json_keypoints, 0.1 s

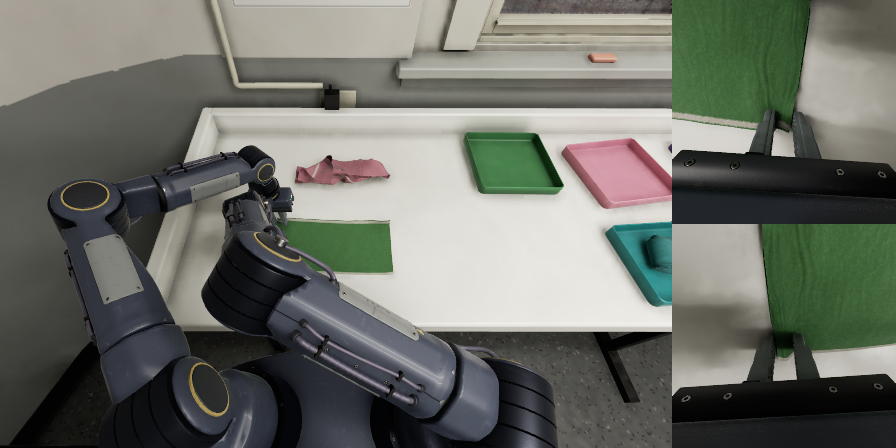R 418 169 13, 0 -7 -100, -5 -100 7, 20. L 545 162 14, 0 -9 -100, 5 99 -9, 19. Base. Head 0 56. Camera 43 4 749, 56 0 -83, 0 -100 0
{"right": {"points": [417.7, 177.9, 133.1, 418.7, 189.2, 12.0, 416.6, 149.5, 14.8]}, "left": {"points": [545.0, 173.0, 133.3, 545.7, 181.5, 11.9, 543.6, 142.2, 15.6]}, "base": [0.0, 0.0, 0.000], "head": [0.001, 0.979]}

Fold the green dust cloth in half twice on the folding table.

{"right": {"points": [417.9, 175.4, 128.1, 417.5, 181.4, 7.1, 415.8, 147.7, 10.1]}, "left": {"points": [545.2, 169.3, 129.2, 544.5, 174.0, 8.1, 542.8, 139.7, 11.7]}, "base": [0.0, -0.1, 0.000], "head": [0.000, 0.979]}
